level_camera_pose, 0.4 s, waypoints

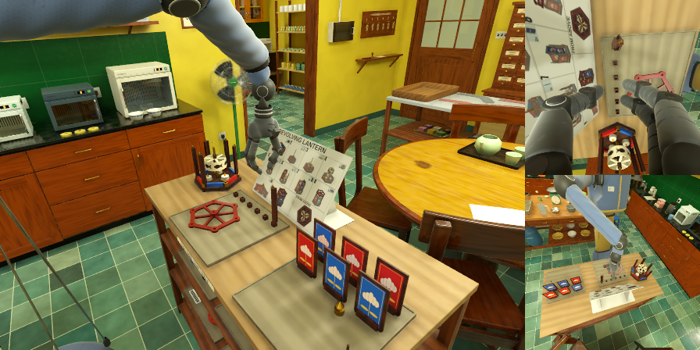R -18 464 986, -4 100 -3, -88 -5 -47, 28, tips 0 -26 177, 15 25 178, -15 25 178. Base. Camera 679, -2 45 89, 100 5 0
R496616497496600497412495453028t500500500i500500500m500500500 B500500500

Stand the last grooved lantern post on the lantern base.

R503619478496600496419494442029
